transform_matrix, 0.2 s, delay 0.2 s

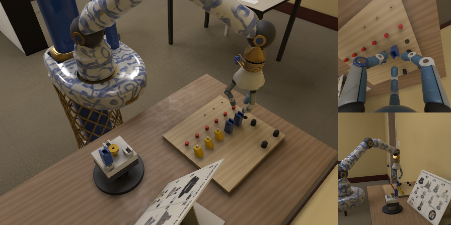R 561 259 119, -1 -2 -100, 85 52 -2, 35, tips 0 -26 147, 22 13 147, -22 12 146. Base. Camera 873 -322 704, -54 45 -71, 66 75 -2
matrix: -0.522 0.853 -0.014 0.561 0.853 0.521 -0.015 0.259 -0.006 -0.020 -1.000 0.119; gripper: 0.035; thumb: 0.000 -0.026 0.147; index: 0.022 0.013 0.147; middle: -0.022 0.012 0.146
base: 0.000 0.000 0.000

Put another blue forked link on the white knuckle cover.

matrix: -0.522 0.853 -0.005 0.563 0.853 0.522 -0.007 0.263 -0.004 -0.008 -1.000 0.098
